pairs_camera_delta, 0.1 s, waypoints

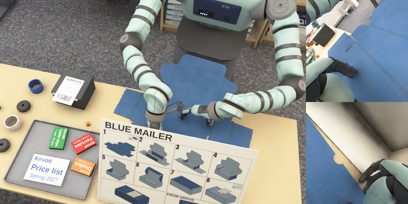R 10 147 1022, 1 46 89, -21 87 -45, 25, tips 13 13 90, 13 65 91, 5 37 62. L 160 67 1059, -3 54 84, 94 31 -17, 81, tips 13 11 103, 18 -89 104, 3 -91 105. Base. Camera 1717, 2 -54 -84

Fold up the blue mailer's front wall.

R: position x=-1 y=-2 z=+3 rotation rx=+0.2 ry=-0.3 rz=-0.5 grip=-1 thumb thumb_x=+0 thumb_y=-1 thumb_z=+0 index index_x=-1 index_y=+0 index_z=+2 middle middle_x=+1 middle_y=+0 middle_z=+0 | L: position x=-1 y=+3 z=+5 rotation rx=-0.5 ry=+0.3 rz=-0.3 thumb thumb_x=+0 thumb_y=+0 thumb_z=+0 middle middle_x=+0 middle_y=-1 middle_z=+1 | base forward=+1 left=+1 turn_left=+0.0
